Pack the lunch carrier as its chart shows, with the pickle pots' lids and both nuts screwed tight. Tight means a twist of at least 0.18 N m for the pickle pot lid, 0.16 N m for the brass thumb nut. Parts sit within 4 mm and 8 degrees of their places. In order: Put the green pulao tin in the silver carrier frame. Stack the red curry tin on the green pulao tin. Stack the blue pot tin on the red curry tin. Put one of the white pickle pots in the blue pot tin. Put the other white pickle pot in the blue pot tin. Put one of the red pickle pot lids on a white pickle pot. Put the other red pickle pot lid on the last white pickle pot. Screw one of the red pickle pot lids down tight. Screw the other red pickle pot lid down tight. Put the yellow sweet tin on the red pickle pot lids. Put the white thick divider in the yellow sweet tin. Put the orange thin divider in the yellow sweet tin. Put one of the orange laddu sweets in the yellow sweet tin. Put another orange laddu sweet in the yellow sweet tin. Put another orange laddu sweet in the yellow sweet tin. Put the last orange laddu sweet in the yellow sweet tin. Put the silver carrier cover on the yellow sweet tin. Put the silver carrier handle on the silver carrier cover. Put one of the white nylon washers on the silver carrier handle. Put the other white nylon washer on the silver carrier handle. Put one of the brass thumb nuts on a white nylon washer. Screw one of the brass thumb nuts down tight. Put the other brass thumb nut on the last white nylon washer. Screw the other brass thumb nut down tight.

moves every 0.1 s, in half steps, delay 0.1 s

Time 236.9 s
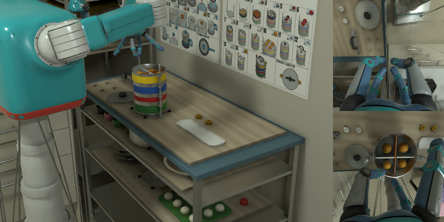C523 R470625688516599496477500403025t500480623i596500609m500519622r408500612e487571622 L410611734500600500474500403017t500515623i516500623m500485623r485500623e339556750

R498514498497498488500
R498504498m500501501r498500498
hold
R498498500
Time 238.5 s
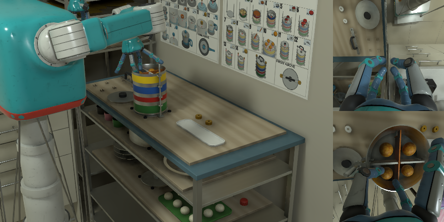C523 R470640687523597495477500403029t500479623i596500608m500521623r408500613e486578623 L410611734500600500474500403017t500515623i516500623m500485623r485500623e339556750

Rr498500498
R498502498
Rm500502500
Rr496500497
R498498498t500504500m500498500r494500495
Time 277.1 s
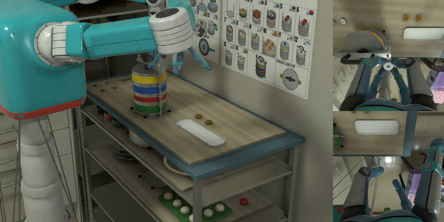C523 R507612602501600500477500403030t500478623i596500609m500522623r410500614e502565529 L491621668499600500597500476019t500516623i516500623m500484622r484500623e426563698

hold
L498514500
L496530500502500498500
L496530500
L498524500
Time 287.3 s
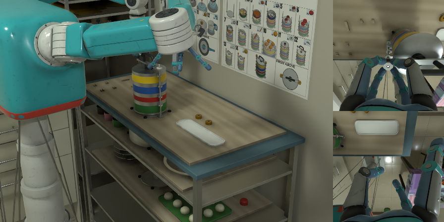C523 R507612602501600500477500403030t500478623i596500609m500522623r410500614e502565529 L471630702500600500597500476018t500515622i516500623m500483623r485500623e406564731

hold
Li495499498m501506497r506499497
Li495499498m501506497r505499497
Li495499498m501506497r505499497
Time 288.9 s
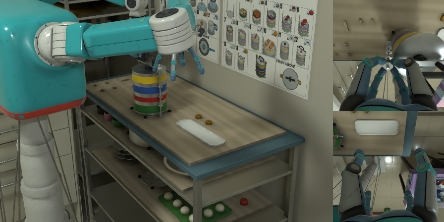C523 R507612602501600500477500403126t500428623i573500623m500572623r426500623e502565529 L471631702500600500597500476018t500515623i516500623m500484622r485500623e406564731

Li495499498m501505498r505499498
R501504506500494500500t500510500i491500500m500491500r509500500 Lt500498499i497499499m501503499r503499499
R506516521500484500500t500513500i488500500m500488500r513500500 Lt500501500i499500500m500501500r501500500
R512534539500470500500i488500500m500488500 L498494500t500502500i502500500m500499500r498500500
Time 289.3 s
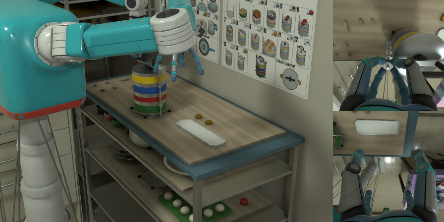C523 R508614604501600500483500402117t500435624i566500624m500565624r434500624e504567531 L471631702500600500597500476019t500515623i517500623m500483622r484500623e406564731

R519548558500456500500t500508500i489500500m500489500r511500500 Lt500503500i503500500m500497500r497500500
R522558568500448500500t500506500i489500500m500489500r511500500 L500494500t500504500i504500500m500496500r496500500
R521560572500446500500t500505500i489500500m500489500r512500500e525538573 L500494500t500508500i507500500m500492500r492500500
R523562572500444500500t500505500i489500500m500489500r511500500 L498482498m500494500
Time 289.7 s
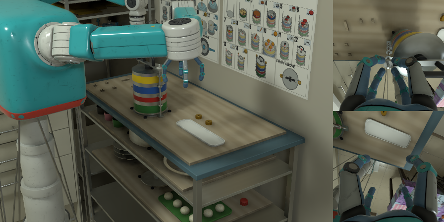C523 R513627618500600500519500402095t500444623i553500623m500552623r447500623e510575546 L471631702500600500597500476027t500520623i520500623m500479623r480500623e406564731

R523562572500444498500t500506500i489500500m500489500r511500500 L498460498t500505500i505500500r494500500
R522562570500446498500t500507500i488500500m500488500r512500500 L498438500
R522560570502444500500t500508500i488500500m500488500r512500500 L496424500
R523562572502444500500t500509500i488500500m500488500r512500500 L483426506t500501500i501500500m500499501
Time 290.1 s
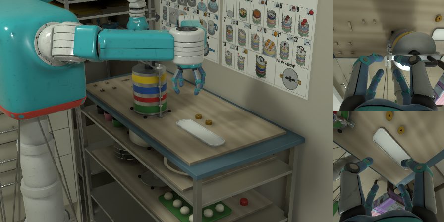C523 R518641635500600500558500419075t500452623i540500623m500540623r460500623e512584562 L471619702500600500597500476036t500525623i525500623m500475622r475500623e404558730

R523562572500444498500t500509500i488500500m500488500r512500500 L464446515
R521562572500444498500t500511500i489500500m500489500r511500500 L443468527
R523560572502444498500t500512500i494500500m500494500r506500500 L422484537
R524560570502444498500t500512500i495500500m500496500r505500500 L410494544
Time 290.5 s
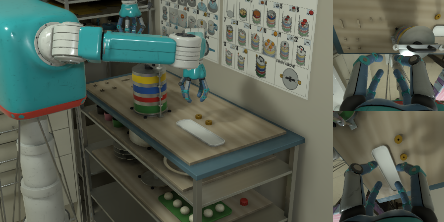C523 R524656651500600500587500450050t500464624i528500624m500528624r472500623e510593580 L460611708501600500597500476038t500526623i526500623m500474623r475500623e393553737

R522558568500446498500t500504499i494500498m500494498r506500498 L403498545
R519548560500454500500t500514495i478500491m500478491r522500491 L403498547e404490539
R512534543500466500500t500503499i496500499m500496499r504500499 L403496547
R508518523502480498500t500514495i485500493m500485493r515500493 L403496545
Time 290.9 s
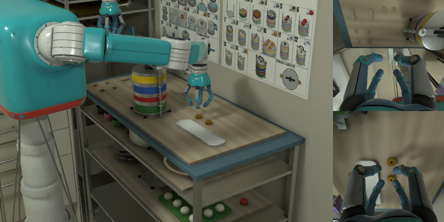C523 R528667664499600499598500482025t500476621i515500619m500515619r485500619e502599598 L439611719501600500597499476038t500526623i526500623m500474623r475500623e372551747

R503506508502492498500t500498502i511500504m500511504r489500504 L401496547
Rt500498502 L403496547
L408496544
L418498539
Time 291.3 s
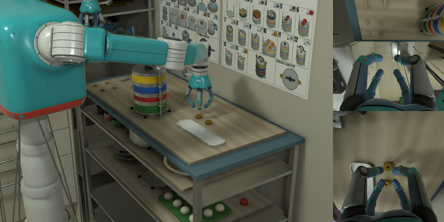C523 R528668666500600500599500485034t500475623i523500622m500523622r477500622e501599599 L418611729501600500597499476038t500526623i526500623m500474623r475500623e348552750

L439498528
L462496517
hold
hold
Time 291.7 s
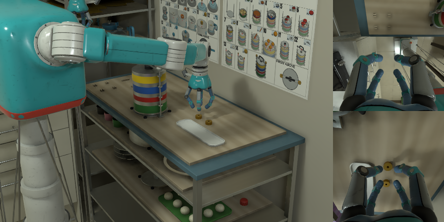C523 R528668666500600500599500485037t500474623i526500623m500525623r475500623e501599599 L409611733501600500597500476038t500526623i526500623m500474623r475500623e338553749

hold
R496516502 L498496500
R494536503
R494542501500498500500
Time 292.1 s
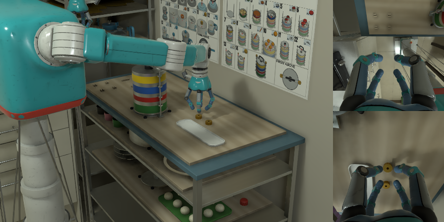C523 R528672666500600500599500485037t500474623i526500623m500525623r475500623e500602601 L409611733500600500597500476038t500526623i526500623m500474623r475500623e338553749

R496536500
R498520500
hold
hold
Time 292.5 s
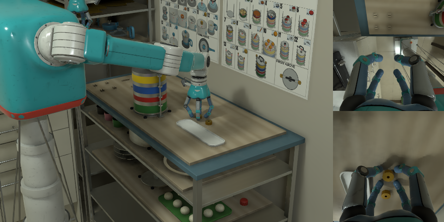C523 R528678666500600500599500486037t500474623i526500623m500525623r475500623e498605603 L409611733500600500597500476038t500526623i526500623m500474623r475500623e338553749

R500496498
Rt500504500i496500500m500496500r504500500
Rt500505500i495500500m500495500
Rr504500500
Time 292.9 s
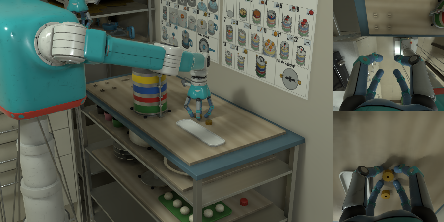C523 R528678666500600500599500486032t500477623i523500623m500523623r477500623e498605603 L409611733500600500597500476038t500526623i526500623m500474623r475500623e338553749

Rt500505500i495500500m500495500r505500500
Rt500505500i495500500m500495500
Ri495500500r505500500
Rt500502499i497500499m500497499r503500499
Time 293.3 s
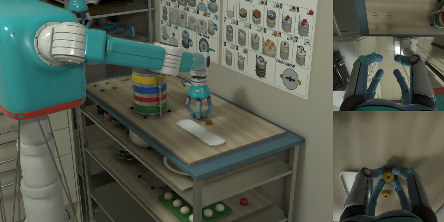C523 R528678666500600500599500486023t500482623i519500623m500518623r481500623e498605603 L409611733500600500597500476038t500526623i526500623m500474623r475500623e338553749

Rt500505498i492500497m500492497r508500497
Rt500508496i488500494m500487494r512500494
Rt500509496i487500494m500487494r512500494
R498492498i488500494
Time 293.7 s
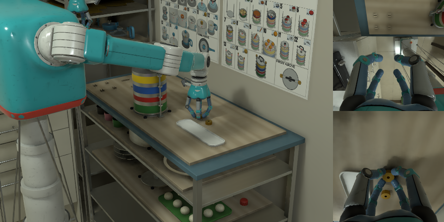C523 R528678666500600500599500486020t500483623i517500623m500517623r482500622e498605603 L409611733500600500597500476038t500526623i526500623m500474623r475500623e338553749

R498478500
R500462500
R500456500
R498458500
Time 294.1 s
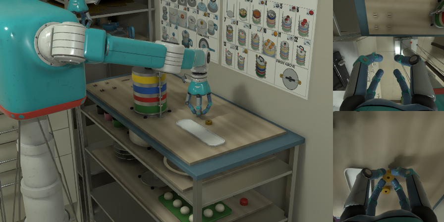C523 R528672666500600500599500486020t500483623i517500623m500517623r483500622e500601601 L409611733500600500597500476038t500526623i526500623m500474623r475500623e338553749

R498474500
hold
hold
R492478499500494500500
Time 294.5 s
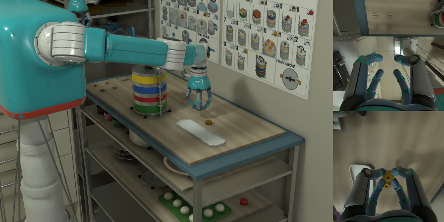C523 R528669666500600500599500486020t500483623i517500623m500517623r483500622e501600600 L409611733500600500597500476038t500526623i526500623m500474623r475500623e338553749

R484456501500486500500
R478432502500476500500
R472418501500470500500
R470408503500466500500
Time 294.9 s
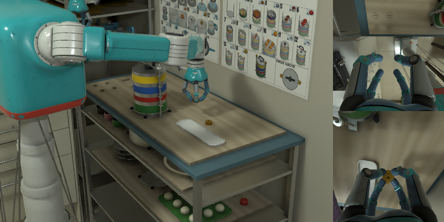C523 R523656667500600500600500503020t500483623i517500623m500517623r483500622e504593597 L409611733500600500597500476038t500526623i526500623m500474623r475500623e338553749

R470406501500464502500
R468404501500464502500
R468404503498464500500
R468402503498464500500
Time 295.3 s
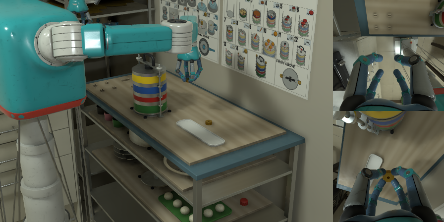C523 R516636667500600500595500530020t500483623i517500623m500517623r483500622e506582595 L409611733500600500597500476038t500526623i526500623m500474623r475500623e338553749

R468406503500464502500
R457412504500454502500
R447424505500442500500
R437444504500430500500
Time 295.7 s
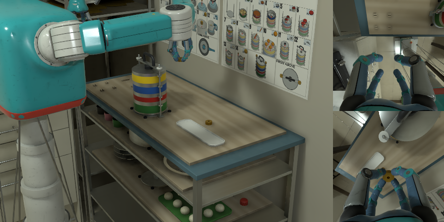C523 R507618668500600500578500562020t500483623i517500623m500517623r483500622e506573595 L409611733500600500597500476038t500526623i526500623m500474623r475500623e338553749

R433468504500424500500
R435486504500428502500
R443500505500436502500
R460512502500454500500
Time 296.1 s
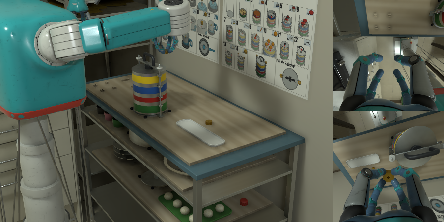C523 R494614669500600500535500594020t500483623i517500623m500517623r483500622e505571597 L409611733500600500597500476038t500526623i526500623m500474623r475500623e338553749

R476518500500474500500
R488512499500490500500
hold
R498496500
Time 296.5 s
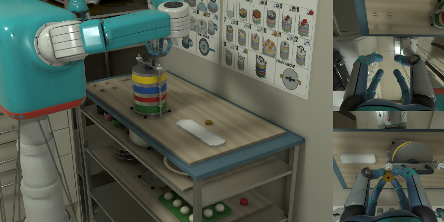C523 R490618669500600500523500597020t500483623i517500623m500517623r483500622e505573598 L409611733500600500597500476038t500526623i526500623m500474623r475500623e338553749

hold
hold
R498508500500484500500
R498520502500468500500
R496526500500464500500
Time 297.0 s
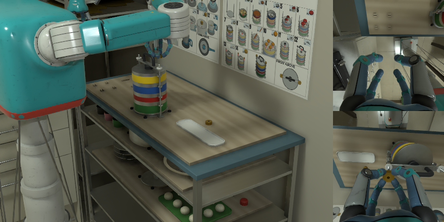C523 R490620669500600500511500599020t500483623i517500623m500517623r483500622e505574598 L409611733500600500597500476038t500526623i526500623m500474623r475500623e338553749

R498526500500466500500
R498520500500478500500
R498514500500490500500i489499495m500488494r510499496
R498512498
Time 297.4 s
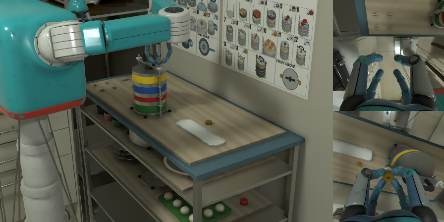C523 R490625670500600500494500600020t500483623i517500623m500517623r483500622e505577598 L409611733500600500597500476038t500526623i526500623m500474623r475500623e338553749

R498512498
R496510498
Ri489499495r511499495
hold
hold
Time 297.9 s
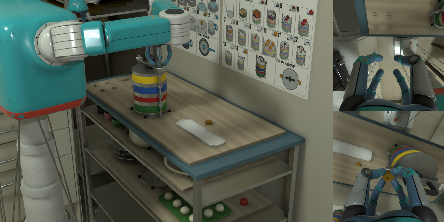C523 R491627670500600500494500600020t500483623i516500622m500517622r482500623e505578598 L409611733500600500597500476038t500526623i526500623m500474623r475500623e338553749

R496500500500550502500
R496500500500600502500
R496500498500616500500
R496500498500620500500i490499495r511499495
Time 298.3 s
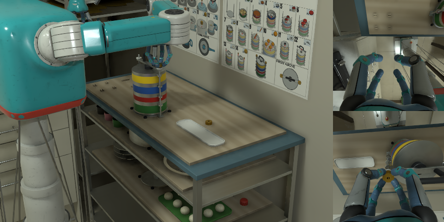C523 R491627670500600500550500587020t500483623i517500622m500517622r482500622e505578598 L409611733500600500597500476038t500526623i526500623m500474623r475500623e338553749

R496500498500620500500i490499495r511499495
R496500498500620500500i490499495r511499495
R496500498500620500500i489499495r511499495
R496500498500618500500i489499495r511499495
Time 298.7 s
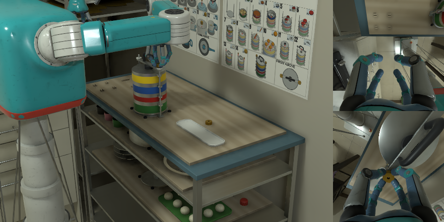C523 R491627670500600500599500515020t500484622i517500622m500517622r483500622e505578598 L409611733500600500597500476038t500526623i526500623m500474623r475500623e338553749

R496500498500618502500i489499495r510499495
R496500498500620502500i489499495r510499495
R496500498500620500500i489499495r510499496
R494500497500618500500
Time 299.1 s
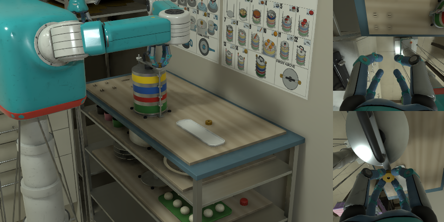C523 R491627670500600500573500432020t500483622i517500622m500517622r483500622e505578598 L409611733500600500597500476038t500526623i526500623m500474623r475500623e338553749

R494500499500618500500
R496500500500620500500
R494500497500620502500
R494500497500618502500
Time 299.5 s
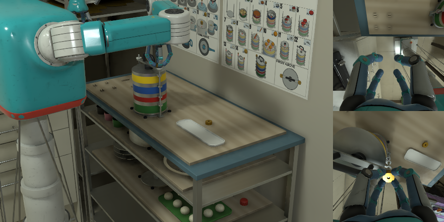C523 R491627670500600501494501400020t500483623i517500622m500517622r483500622e505578598 L409611733500600500597500476038t500526623i526500623m500474623r475500623e338553749

R496500500500620500500
R496500500498620500500
R494500499500620500500
R496500500500620500500i489499495r510499496
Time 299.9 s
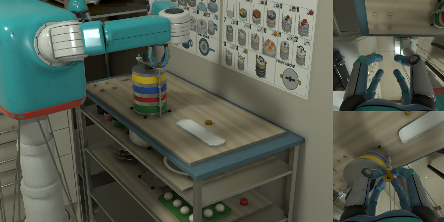C523 R491628670500600500418500443020t500483623i517500622m500517622r483500622e505578598 L409611733500600500597500476038t500526623i526500623m500474623r475500623e338553749

R496500500500618502500i488499495r509499496e500508500
R494500499500618502500t500508496i489499495r510499496
R496500500500620500500i489499495r510499496
R496500500500620500500i489499495r510499496
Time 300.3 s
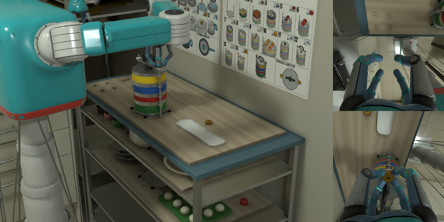C523 R491628670500600500404500528020t500483623i517500622m500516622r483500622e505578598 L409611733500600500597500476038t500526623i526500623m500474623r475500623e338553749

R496500500500620502500i489499495r510499496
R496500500500610502500i489498495r510498495
R496500500500568500500i489498495r510498495
R496500500500526500500i489498495r510498495
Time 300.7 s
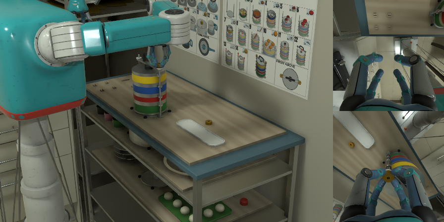C523 R491628670500600500447500585020t500483622i517500622m500516622r483500622e505578598 L409611733500600500597500476038t500526623i526500623m500474623r475500623e338553749

Ri489498495r510498495
Ri490498496r510498496
Rt500506497i492499497m500492496r508499497
Rt500502499i497500499m500497499r503500499
Rt500499500i501500500m500501500r499500500
Rt500498500i502500500m500502500r498500500
Rt500497500i503500500m500503500r497500500
Rt500497500i504500500m500504500r497500500
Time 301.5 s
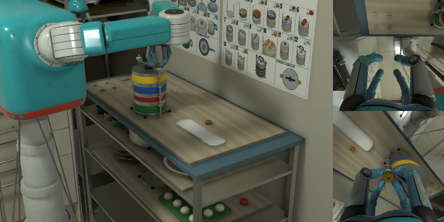C523 R490628670500600501449500586023t500481623i518500622m500517622r480500622e505579598 L409611733500600500597500476038t500526623i526500623m500474623r475500623e338553749

Ri503500500
Rm500505501r499500500
R496496500m500506501
R496482500
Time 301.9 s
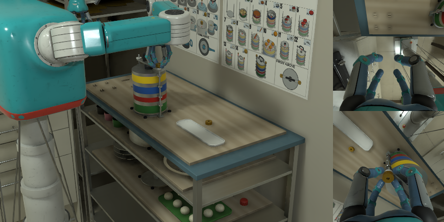C523 R490628669500600501449499586026t500478623i521500622m500518621r478500623e505579598 L409611733500600500597500476038t500526623i526500623m500474623r475500623e338553749

R498468500m500507502
R498474500
R498488500t500499500i501500500m500502501r499500500
Ri502500500
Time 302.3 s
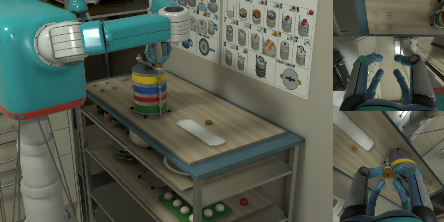C523 R490624670500600501449499586032t500478623i522500622m500524623r478500623e505576598 L409611733500600500597500476038t500526623i526500623m500474623r475500623e338553749

Rt500498501i502500501m500499500
R498496498500492500500t500503501i497500501m500496500r503500501
R498496498500450500500t500504500m500495500
R498496498500406500500t500506500i495500500m500495500r504500501
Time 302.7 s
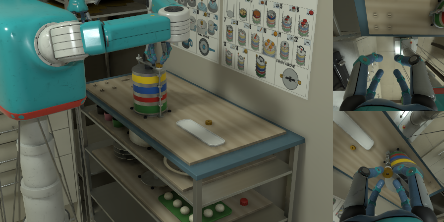C523 R490624670500600500436499577029t500479624i521500623m500522623r479500623e505576598 L409611733500600500597500476038t500526623i526500623m500474623r475500623e338553749

R498498500500386500500t500506500i494500500m500495500r505500500
R498498500500382500500t500505500i494500500m500495500r506500500
R500496498500380500500t500503499i495500498m500495498r506500498
R500496498500382500500t500512494i482500491m500482491r519500491
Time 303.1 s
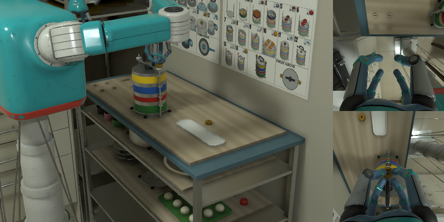C523 R490624670499600500400499499017t500485623i515500623m500516623r484500623e505577598 L409611733500600500597500476038t500526623i526500623m500474623r475500623e338553749

R498496498500382500500t500501500i499500500m500498500r501500500
R498496500502382500500
R498496500502382500500t500495503
R498498498502380500500
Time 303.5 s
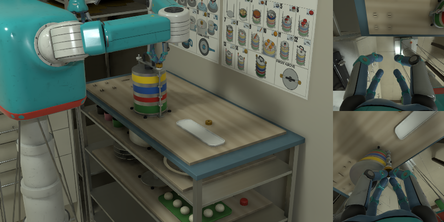C523 R490624670499600500438500421012t500487623i513500623m500513623r487500623e505577598 L409611733500600500597500476038t500526623i526500623m500474623r475500623e338553749

R498498498500382500500
R500496500500382498500
R498496500502382500500
R498496498500382500500
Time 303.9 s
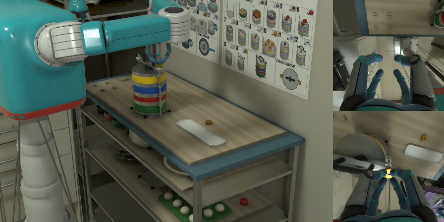C523 R490624670500600500523500403014t500486623i514500623m500514623r486500623e505577598 L409611734500600500597500476038t500526623i526500623m500474623r475500623e338553749

R500496498500382500500
R498496500500382500500
R498498500502382500500
R498498498502382500500
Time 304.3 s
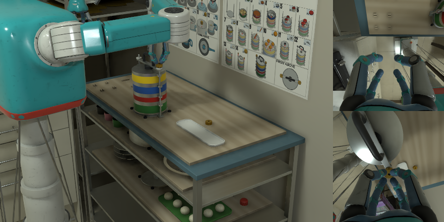C523 R490624670500600500591500458014t500486623i514500623m500514623r486500623e505577598 L409611734500600500597500476038t500526623i526500623m500474623r475500623e338553749

R500496498500382500500
R500496500500382500500
R498496500500382500500
R498498498500390500500
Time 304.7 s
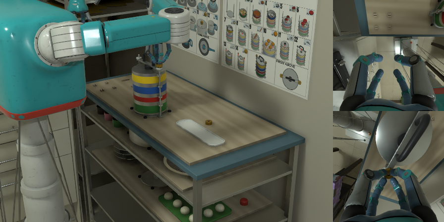C523 R490624670500600500589500545014t500486623i514500623m500514623r486500623e505578598 L409611734500600500597500476038t500526623i526500623m500474623r475500623e338553749

R498504498500432500500
R498512498500484500500
R498510500500546500500
R498510500500596500500
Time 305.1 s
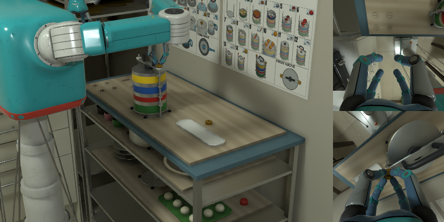C523 R490625670500600500582500558014t500486623i514500623m500514623r486500623e505578598 L409611733500600500597500476038t500526623i526500623m500474623r475500623e338553749

R498510500500616502500
R498510498500620502500
R498510498498620502500m500501501
R498510498498622502500
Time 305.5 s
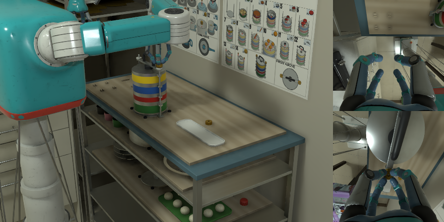C523 R490625670500600500597500475014t500486623i514500623m500514622r486500622e505578598 L409611733500600500597500476038t500526623i526500623m500474623r475500623e338553749

R496508498500622500500e500516500
R496508498500622500500e500516500
R496508498500620502500m500502502r498500502e500510500
R496508498500620502500e500506500
